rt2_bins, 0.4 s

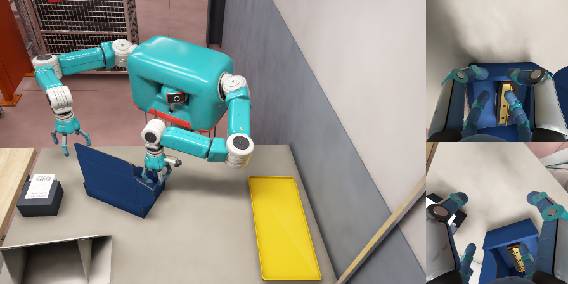R 482 -212 156, 4 -1 -100, -41 91 -2, 106, tips 0 -59 123, 60 0 123, 0 60 123, -59 0 123. L 449 148 110, 13 8 -99, 64 76 15, 37, tips 0 26 122, 26 0 122, 0 -24 122, -25 0 123. Base. Camera 1076 605 1061, -67 -26 -70, -43 90 7

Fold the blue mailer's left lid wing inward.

0 118 137 125 127 125 146 62 128 131 128 123 128 128 128 123 128 132 128 128 128 148 136 123 131 133 144 128 133 128 132 128 128 128 122 129 122 128 128 128 128 128
